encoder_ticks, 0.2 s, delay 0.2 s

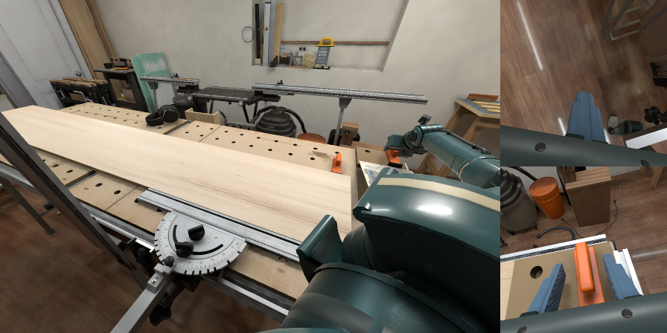R joints 110 116 -106 56 71 -37 -165, 140 -928 62, 30 -71 -64, -92 -39 0, 50. L joints 116 54 -100 120 -88 85 56, 436 206 165, 31 1 -95, -16 -98 -7, 0. Torso joints 387. Base. Head -45 35. Camera 92 -62 432, 58 -58 -57, -71 -71 0
3298,3372,839,2691,2852,1623,165,50,3373,2660,905,3417,1049,3016,2684,0,387,0,0,2048,1537,2446

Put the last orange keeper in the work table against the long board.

3299,3372,837,2690,2853,1625,165,10,3373,2660,905,3417,1049,3016,2684,0,387,0,0,2048,1538,2446
